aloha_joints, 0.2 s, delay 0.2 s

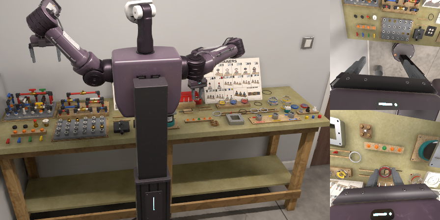R joints 102 60 -122 94 -67 4 111, 478 -359 144, 1 1 -100, -21 98 0, 37. L joints 17 146 -11 107 -83 54 96, 314 465 497, 0 0 -100, 0 -100 0, 110. Torso joints 862. Base. Camera -1292 133 1064, 86 -14 -49, -16 -99 0
[0.292, 2.546, -0.199, 1.873, -1.454, 0.943, 1.676, 1.00, 1.780, 1.044, -2.137, 1.640, -1.169, 0.078, 1.938, 0.33, 0.862, 0.000, 0.000, 0.000]

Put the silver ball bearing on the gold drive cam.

[0.287, 2.556, -0.197, 1.862, -1.460, 0.955, 1.664, 1.00, 1.902, 0.992, -2.087, 1.902, -1.286, 0.096, 1.888, 0.25, 0.858, 0.000, 0.000, -0.001]
